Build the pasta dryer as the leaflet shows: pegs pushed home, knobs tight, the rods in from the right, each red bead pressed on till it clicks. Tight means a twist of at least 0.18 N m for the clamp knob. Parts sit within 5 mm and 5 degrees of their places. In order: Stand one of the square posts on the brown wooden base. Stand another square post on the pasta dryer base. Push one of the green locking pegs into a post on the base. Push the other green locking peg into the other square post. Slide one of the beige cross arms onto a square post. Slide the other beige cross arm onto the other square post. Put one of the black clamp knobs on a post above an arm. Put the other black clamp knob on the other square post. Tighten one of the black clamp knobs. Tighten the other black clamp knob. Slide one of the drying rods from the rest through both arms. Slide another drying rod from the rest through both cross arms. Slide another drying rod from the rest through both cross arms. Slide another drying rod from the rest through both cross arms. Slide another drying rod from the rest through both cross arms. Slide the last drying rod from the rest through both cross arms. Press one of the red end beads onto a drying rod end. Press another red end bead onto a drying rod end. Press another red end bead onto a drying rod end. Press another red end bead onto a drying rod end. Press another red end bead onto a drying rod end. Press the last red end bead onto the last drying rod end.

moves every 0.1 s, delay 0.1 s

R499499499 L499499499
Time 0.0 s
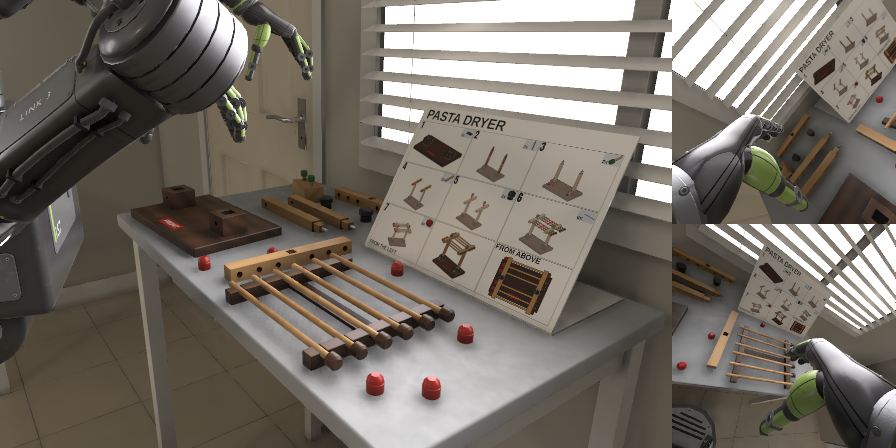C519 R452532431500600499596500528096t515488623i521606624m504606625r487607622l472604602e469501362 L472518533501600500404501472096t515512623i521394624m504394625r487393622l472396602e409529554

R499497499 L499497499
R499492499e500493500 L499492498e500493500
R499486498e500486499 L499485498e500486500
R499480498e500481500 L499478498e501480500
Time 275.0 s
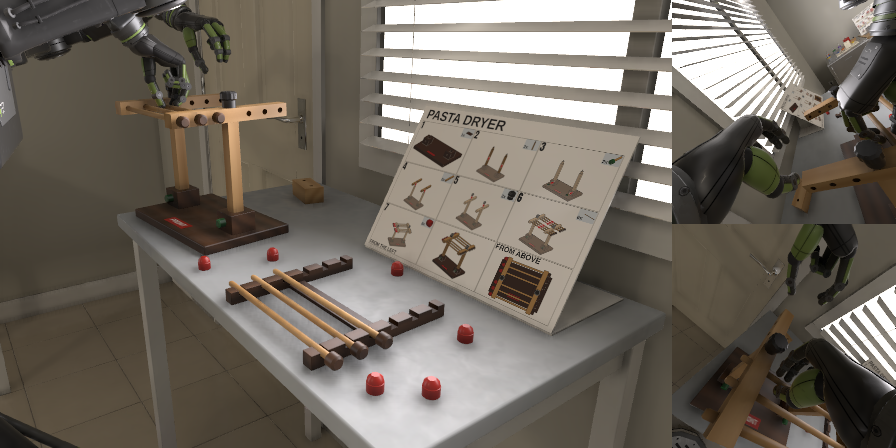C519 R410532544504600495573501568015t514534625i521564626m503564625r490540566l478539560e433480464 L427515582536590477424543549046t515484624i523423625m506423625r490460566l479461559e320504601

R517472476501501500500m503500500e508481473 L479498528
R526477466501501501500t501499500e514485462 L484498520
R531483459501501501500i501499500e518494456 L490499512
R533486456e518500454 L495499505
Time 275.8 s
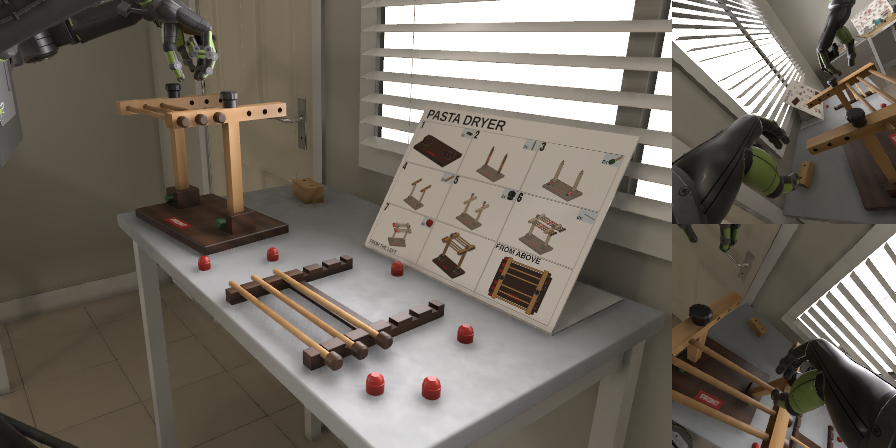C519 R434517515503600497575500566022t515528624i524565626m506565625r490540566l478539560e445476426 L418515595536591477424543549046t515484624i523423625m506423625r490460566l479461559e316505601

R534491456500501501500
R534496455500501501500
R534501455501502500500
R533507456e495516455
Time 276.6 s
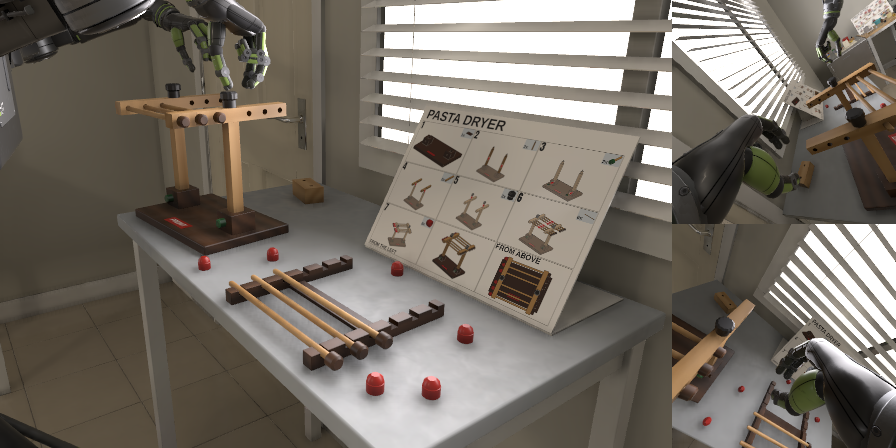C519 R463521479501600499577500564022t515528624i524565626m506565625r490540566l478539560e441491386 L418515595536591477424542549046t515484624i523423625m506423625r490460566l479461559e316505601

R526534465500501500500
R524537467
R522539468500501500500
R522539468e486516479
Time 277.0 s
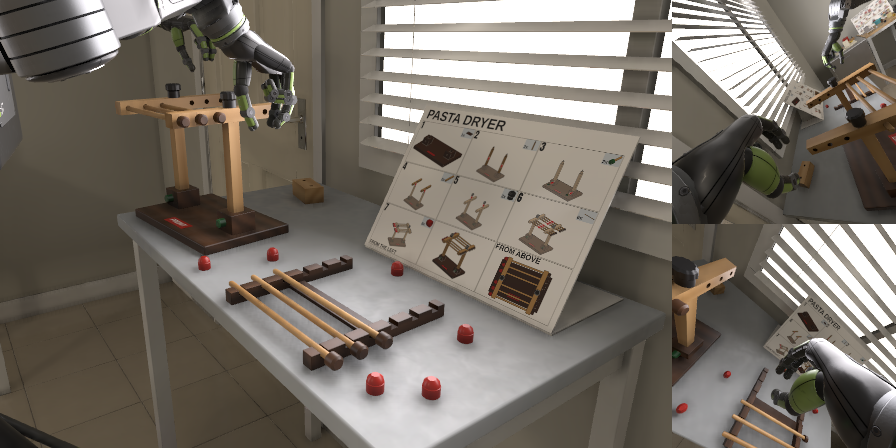C519 R474537465501600499578500563022t515528624i524565626m506565625r490540566l478539560e436501374 L418515595536591477424542549046t515484624i523423625m506423625r490460566l479461559e316505601

R522538468501501500500e486512482
R522538468
R523539468500501500500
R522539469
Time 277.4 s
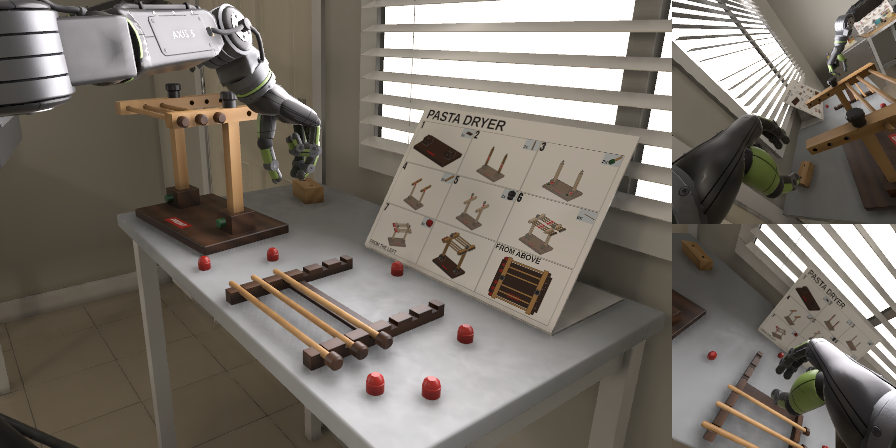C519 R484554451500600500578500562022t515528624i524565626m506565625r490540566l478539560e430507367 L418515595536591477424542549046t515484624i523423625m506423625r490460566l479461559e316505601

R522540469
R522539469501501500500
R522538469
R521536470
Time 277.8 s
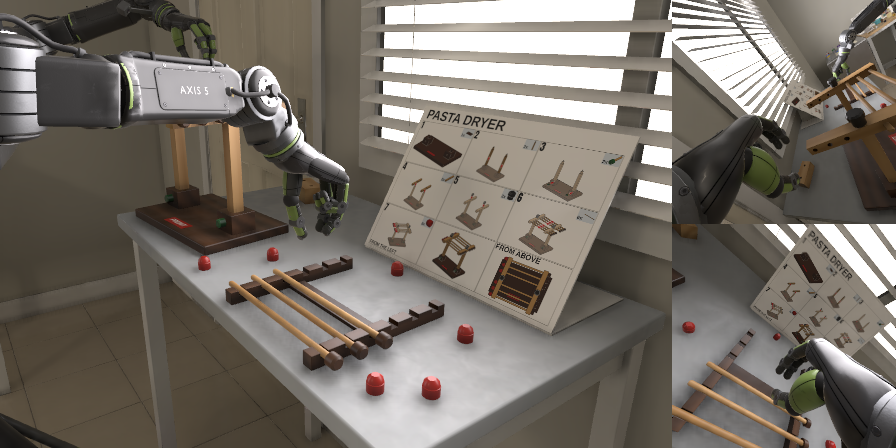C519 R494572438500600501579500561022t515528624i524565626m506565625r490540566l478539560e427512364 L418515595536591477424542549046t515484624i523423625m506423625r490460566l479461559e316505601

R519533473500501500500
R514525479
R509516486
R504507493
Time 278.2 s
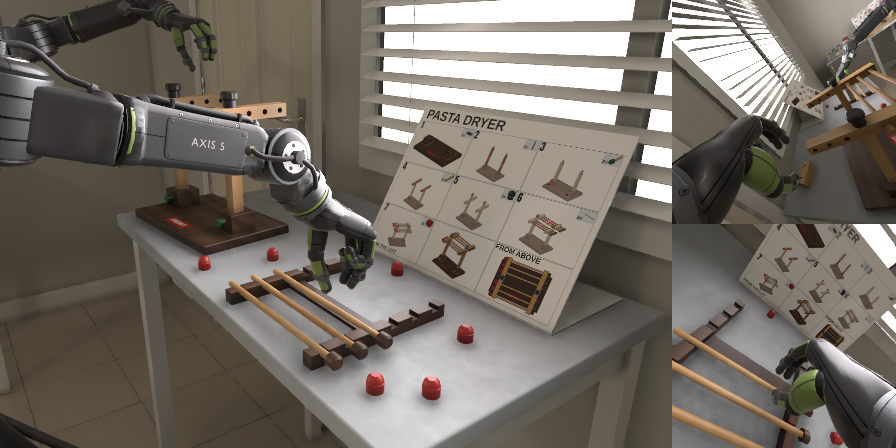C519 R502585428499600501580500560022t515528624i524565626m506565625r490540566l478539560e428515365 L418515595536591477424542549046t515484624i523423625m506423625r490460566l479461559e316505601

hold
R499499500
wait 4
R499499501
hold
